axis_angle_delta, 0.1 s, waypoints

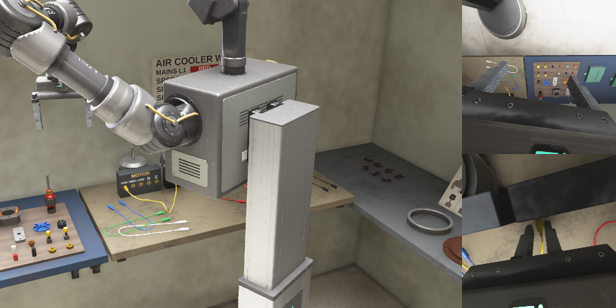R 571 -320 64, 31 -16 -94, -45 -89 0, 21. L 359 302 505, 0 0 -100, 64 77 0, 110. Base. Camera -736 1063 969, 55 -74 -39, -80 -60 2

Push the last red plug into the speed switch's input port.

right position: -1.3 0.3 1.6; rotation: 0.26 -0.95 0.16 0.4; gripper: 2.1
left position: -0.1 0.0 0.0; rotation: -0.29 -0.07 0.95 0.9
base: 0.0 0.0 0.0
